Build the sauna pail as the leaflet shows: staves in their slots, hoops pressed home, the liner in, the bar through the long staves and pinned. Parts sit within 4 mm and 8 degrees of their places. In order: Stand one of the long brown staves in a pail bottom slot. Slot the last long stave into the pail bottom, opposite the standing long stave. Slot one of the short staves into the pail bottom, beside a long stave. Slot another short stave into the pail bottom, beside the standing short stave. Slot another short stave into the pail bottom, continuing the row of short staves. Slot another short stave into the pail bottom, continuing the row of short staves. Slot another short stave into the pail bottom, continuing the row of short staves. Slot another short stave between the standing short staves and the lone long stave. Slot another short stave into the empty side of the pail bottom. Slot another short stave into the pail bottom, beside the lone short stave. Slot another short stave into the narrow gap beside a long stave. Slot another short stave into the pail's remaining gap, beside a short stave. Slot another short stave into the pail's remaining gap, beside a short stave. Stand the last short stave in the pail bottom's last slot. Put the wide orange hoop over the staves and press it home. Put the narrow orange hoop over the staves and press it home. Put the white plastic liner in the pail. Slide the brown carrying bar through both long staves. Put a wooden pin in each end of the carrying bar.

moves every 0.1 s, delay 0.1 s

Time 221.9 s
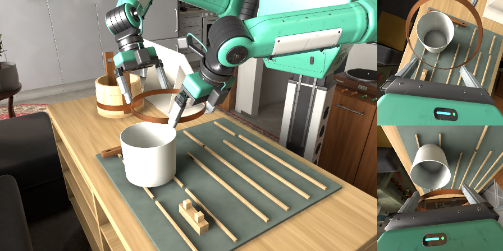C527 R474578442531588465574501567110e473504551 L503577410467588535574501567110e611520414

R524485494497505497500e501496501 L509485503503506502500
R518490494498503498500e499503498 L505490505502504501500
R512493494e499505497 L501495506
R508496495498501499500
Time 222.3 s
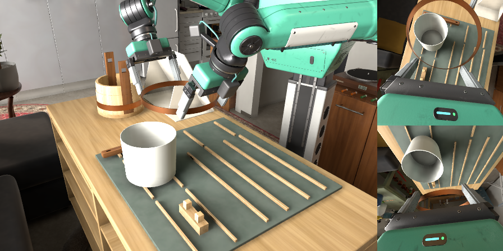C527 R483571442530587460580500560110e474499554 L509570407469586540579500561110e615518413

L498498509
hold
hold
L497499509 B498494495
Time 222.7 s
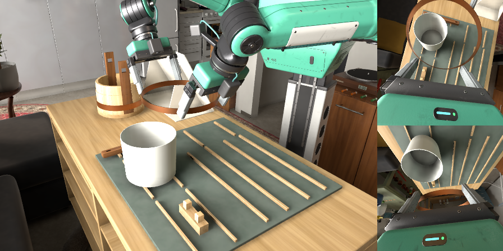C527 R483571442530587460580500560110e474499555 L509570407469586540580500561110e616518413

B495484485
B492472475
B489461466
B485452458
